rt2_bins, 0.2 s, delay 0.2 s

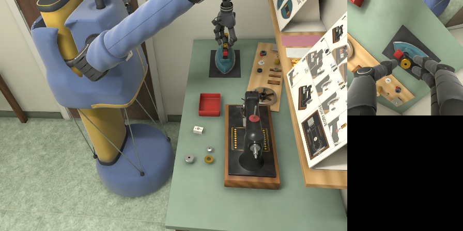R 603 181 942, 0 0 -100, -65 76 0, 37, tips 0 -30 176, 15 29 178, -15 29 178. Base. Camera 701 -1211 1801, -21 68 -70, 97 21 -9

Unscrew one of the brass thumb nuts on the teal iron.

0 127 127 127 128 128 53 192 128 128 128 128 128 128 128 128 128 128 128 128
